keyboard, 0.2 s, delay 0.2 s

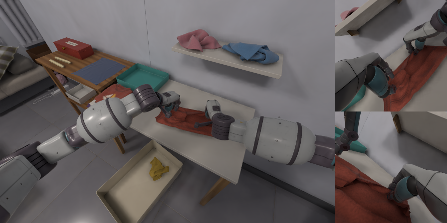R 231 607 527, 7 91 42, 15 -42 89, 0, tips 21 49 154, 30 66 156, 6 62 154. L 25 556 506, 10 98 16, -58 19 -79, 22, tips 22 -37 153, 30 -79 154, 6 -80 155. Base. Head 12 48. Camera 1381, 0 74 67, 100 0 0

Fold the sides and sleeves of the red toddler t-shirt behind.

L> a9 r5 w2 k2 e5 j1
